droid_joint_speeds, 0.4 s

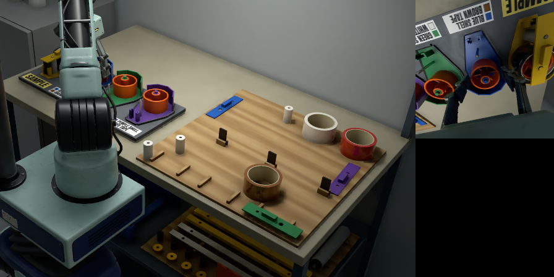R joints -50 52 -1 68 -10 53 54, 496 475 66, 20 0 -98, 0 100 0, 84. Torso joints 353. Base. Camera -630 -768 954, 67 47 -57, 61 -79 7

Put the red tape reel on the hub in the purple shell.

[0.04, -0.19, 0.00, 0.03, 0.02, 0.14, -0.05, 0.39, 0.000, 0.000, 0.000, 0.000]
